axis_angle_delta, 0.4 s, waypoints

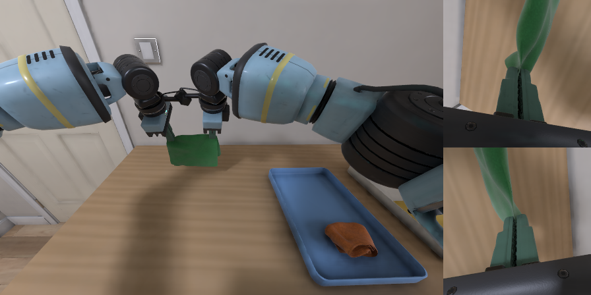R 682 30 960, 44 6 -90, 90 2 44, 2. L 679 168 952, 44 -5 -90, -90 -1 -44, 2. Base. Head 0 32. Camera 248 0 1179, 85 0 -53, 0 -100 0

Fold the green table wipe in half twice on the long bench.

right position: 1.0 1.0 -4.0; rotation: 0.09 1.00 0.04 0.5; gripper: 0.1
left position: 1.0 1.0 -4.0; rotation: -0.04 0.99 0.12 0.6; gripper: 0.0
base: 0.0 0.0 0.0
